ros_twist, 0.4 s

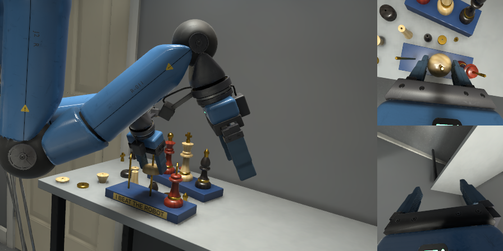R 375 -358 281, 41 -20 -89, 49 87 3, 94. L 467 86 124, 43 19 -88, 41 -91 0, 58. Base. Camera -95 -835 467, 58 79 -19, 81 -57 10

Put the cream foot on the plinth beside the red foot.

right_twist: {linear: {x: 0.000, y: 0.000, z: 0.000}, angular: {x: 0.00, y: 0.00, z: 0.00}}
right_gripper: {position: 0.094}
left_twist: {linear: {x: 0.000, y: 0.000, z: -0.139}, angular: {x: 0.00, y: 0.00, z: 0.00}}
left_gripper: {position: 0.048}
cmd_vel: {linear: {x: 0.000, y: 0.000}, angular: {z: 0.000}}
